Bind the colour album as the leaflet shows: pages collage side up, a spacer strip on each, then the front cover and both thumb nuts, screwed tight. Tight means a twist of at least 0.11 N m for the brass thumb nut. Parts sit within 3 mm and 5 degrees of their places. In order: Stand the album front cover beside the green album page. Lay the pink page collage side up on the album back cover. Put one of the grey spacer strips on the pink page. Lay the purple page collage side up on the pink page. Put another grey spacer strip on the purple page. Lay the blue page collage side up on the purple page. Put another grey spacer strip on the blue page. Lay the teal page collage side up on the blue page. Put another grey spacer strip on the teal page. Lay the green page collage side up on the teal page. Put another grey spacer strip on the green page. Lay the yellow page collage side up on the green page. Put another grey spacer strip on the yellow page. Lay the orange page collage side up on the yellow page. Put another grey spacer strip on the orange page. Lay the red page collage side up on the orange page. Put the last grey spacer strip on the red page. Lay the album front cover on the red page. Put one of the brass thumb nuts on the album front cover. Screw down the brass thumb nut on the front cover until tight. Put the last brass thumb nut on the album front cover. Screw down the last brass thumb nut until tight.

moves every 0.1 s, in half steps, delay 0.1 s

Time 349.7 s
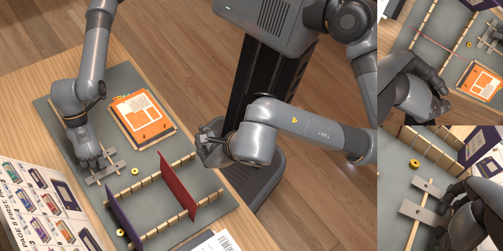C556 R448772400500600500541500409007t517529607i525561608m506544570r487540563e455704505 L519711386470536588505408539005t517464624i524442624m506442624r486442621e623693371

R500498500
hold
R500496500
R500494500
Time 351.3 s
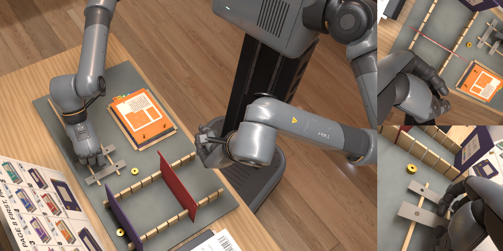C556 R448768400500600500541500409005t517530608i525560609m506544568r487542561e454702506 L519711386470536588505408539005t517464624i524442624m506442624r486442621e623693371

R498494499
R500490500
R502482504
R506472506
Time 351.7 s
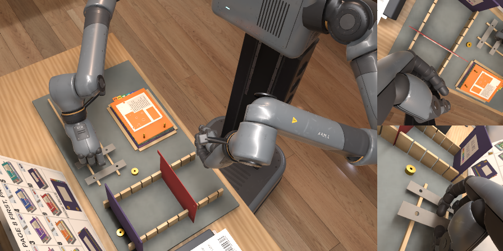C556 R448767400500600500541500409005t517530608i525560609m506544569r487541562e453702506 L519711386470536588505408539005t517464624i524442624m506442624r486442621e623693371

R513466510
R526466515501500498500
R540470523501502498500
R557480533
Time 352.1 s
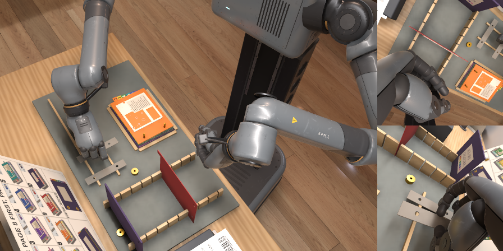C556 R453759403500600500541500409005t517530608i525560609m506544569r487541562e452699511 L519711386470536588505408539005t517464624i524442624m506442624r486442621e623693371

R571492540503504499500
R578500544504504498500
R578504544503504499500
R579502543504504500500
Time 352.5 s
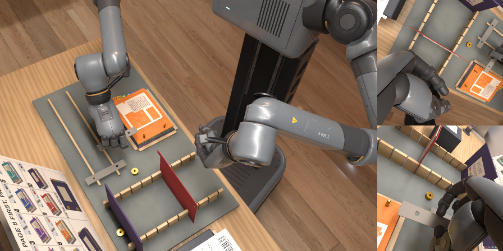C556 R468758411501600502539501408005t517530608i525560609m506544569r487541562e455700521 L519711386470536588505408539005t517464624i524442624m506442624r486442621e623693371

R578500542504504500500
R569502537503504499500
R557508530
R539512520
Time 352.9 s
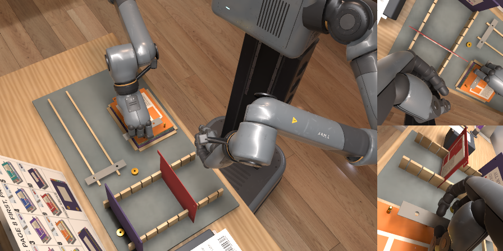C556 R482758419501600503536503407005t517530608i525560609m506544569r487541562e458702527 L519711386470536588505408539005t517464624i524442624m506442624r486442621e623693371

R523516513501500498500
R512514507
R505510503
hold
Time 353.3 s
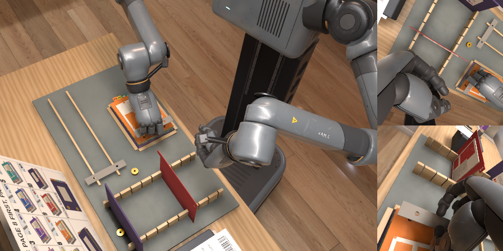C556 R488761422502600504535503407005t517530608i525560609m506544569r487541562e461704529 L519711386470536588505408539005t517464624i524442624m506442624r486442621e623693371

hold
hold
R500502500
R501506498500498500500
R501506498
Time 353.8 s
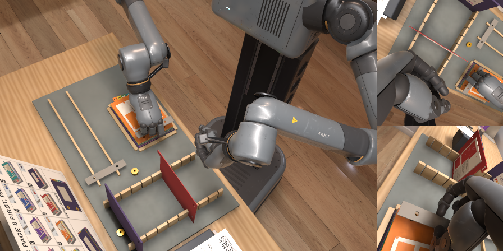C556 R488761422502600504535503407005t517530608i525560609m506544569r487541562e461704529 L519711386470536588505408539005t517464624i524442624m506442624r486442621e623693371

R501504498500498500500
hold
R500502500
hold
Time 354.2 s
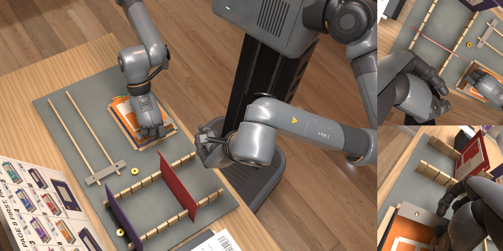C556 R489763422501600504537503407005t517530608i525560609m506544569r487541562e461704529 L519711386470536588505408539005t517464624i524442624m506442624r486442621e623693371

R500500500
hold
R500500500
R500502500
R500504500
R501506498
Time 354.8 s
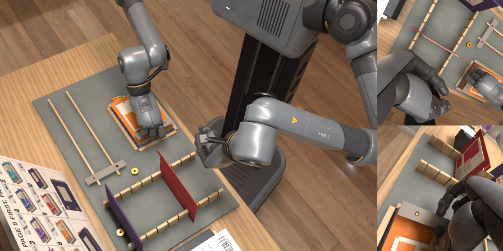C556 R488763422501600504537503407005t517530608i525560609m506544569r487541562e461704529 L519711386470536588505408539005t517464624i524442624m506442624r486442621e623693371

R501506498
R500506500
R500504500
R500504500
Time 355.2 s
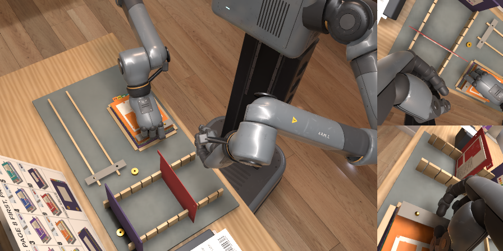C556 R488764422502600504537503407005t517530608i525560609m506544569r487541562e461705528 L519711386470536588505408539005t517464624i524442624m506442624r486442621e623693371

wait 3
Rt500502499i500498499
Rt500499500i500499500
Ri500501500
Rt500498500i500502500
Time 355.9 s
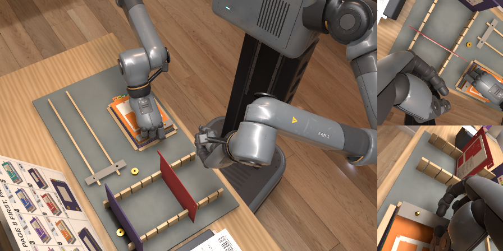C556 R488765422501600504537503407005t517530608i525560609m506544569r487541562e461705528 L519711386470536588505408539005t517464624i524442624m506442624r486442621e623693371

Rt500497500i500503500
Rt500495500i500506500m500500501r500500501
Rt500494501i501508500m500500503r500500503
Rt500496500m500500504r500500504
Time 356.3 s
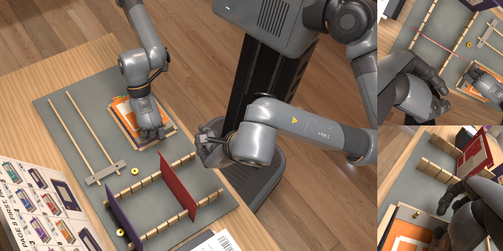C556 R488765422501600504537503407012t517526608i526565609m506544570r487541562e461705528 L519711386470536588505408539005t517464624i524442624m506442624r486442621e623693371

Rm500500504
Rr500500502
hold
Rm500500501
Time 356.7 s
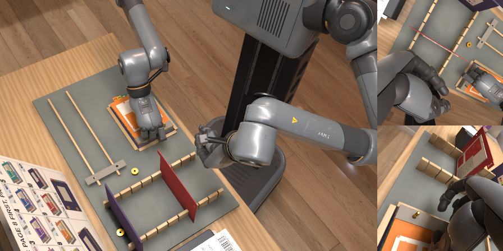C556 R488765422501600504537503407017t517523608i526570609m506544575r487541566e461705528 L519711386470536588505408539005t517464624i524442624m506442624r486442621e623693371

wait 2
R500494500
R502486501
R502476501
R500470500
R498468499
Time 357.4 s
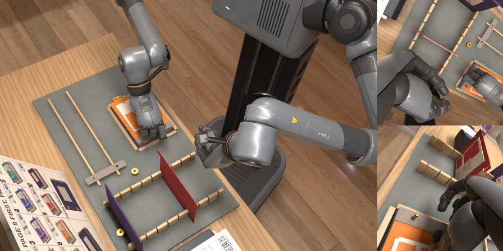C556 R489761422501600504537503407017t517523608i526570609m506544575r487541566e460704529 L519711386470536588505408539005t517464624i524442624m506442624r486442621e623693371

R498470499
R500476500
R500482500
hold
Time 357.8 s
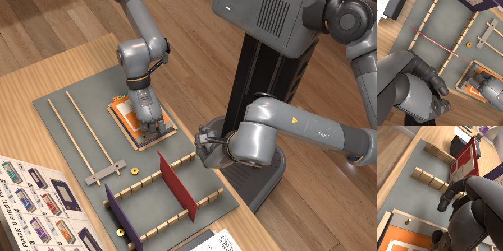C556 R488755422501600504537503407017t517523608i526570609m506544575r487541566e459702529 L519711386470536588505408539005t517464624i524442624m506442624r486442621e623693371

R500498500
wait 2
Rt500499501i500501502m500500501
Rt500494508i501508510m500501512
Rt500482514i502522515m500514533
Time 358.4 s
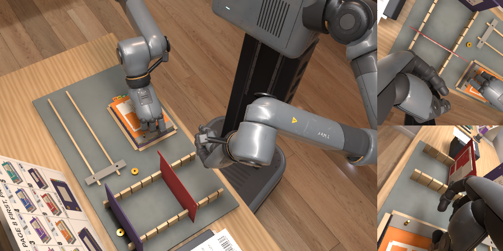C556 R488755422501600504537503407019t517522609i526571611m506544576r487541566e459701529 L519711386470536588505408539005t517464624i524442624m506442624r486442621e623693371

Rt500473513i502529511m500544545
Rt500473506i502522504m500557534
Rm500541514
Rt500492499i501505499m500523501
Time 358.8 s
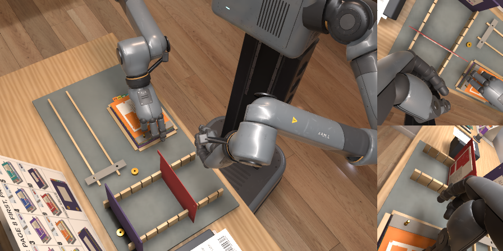C556 R488755422501600504537503407088t517492623i529603625m506592625r487541566e459701528 L519711386470536588505408539005t517464624i524442624m506442624r486442621e623693371

Rt500497499m500510499
hold
Rt500499500
Rt500506501i500499500m500498500
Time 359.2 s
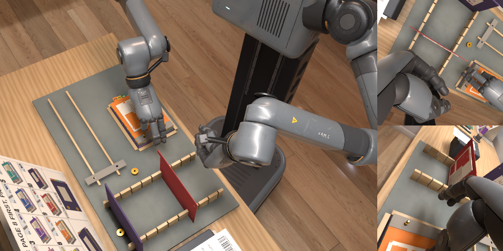C556 R488755422501600504537503407096t517488622i529604624m506606624r487541566e459701528 L519711386470536588505408539005t517464624i524442624m506442624r486442621e623693371

R500498500498502499500t500513502i499493501m500492500
R498496499498506495500i499489500m500488500
R498494496495512488500t500510501i499492499m500488500
R497490494491518483500i500495498m500488500
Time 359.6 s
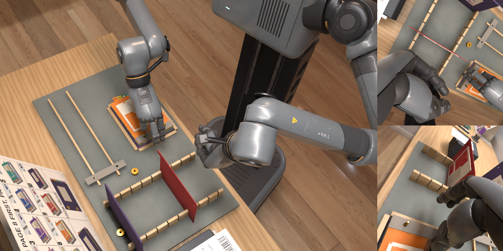C556 R488754421505600503534501406079t517499624i528593626m506596624r487541566e459702530 L519711386470536588505408539005t517464624i524442624m506442624r486442621e623693371

R498488492490522481500i499494499m500488500
R496488491489524478500t500503498i499489500m500488500
R497488489489524478500t500508499i499488500m500488500
R497490489489524478500t500510500i499488500m500488500
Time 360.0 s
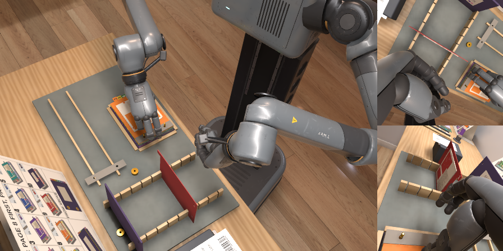C556 R488752419519598494517490402060t517505624i527583625m506581625r487541566e463703535 L519711386470536588505408539005t517464624i524442624m506442624r486442621e623693371

R499490490489524478500t500511500i499488500m500488500
R498490492489524478500t500511500i499488500m500488500
R498490492489524478500t500510500i499489500m500495500
R499490490489524478500t500510500i499494500m500495500
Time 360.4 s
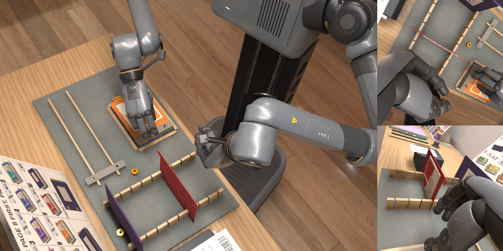C556 R488749417532593483499482402035t517517624i526569625m506568625r487541566e468706538 L519711386470536588505408539005t517464624i524442624m506442624r486442621e623693371

R499490490489524478500t500511500i500496500m500496500
R499490490489524478500t500505499i500496499m500496499
R499490490489524478500t500501500i500499500m500499500
R499490490489524478500t500503500
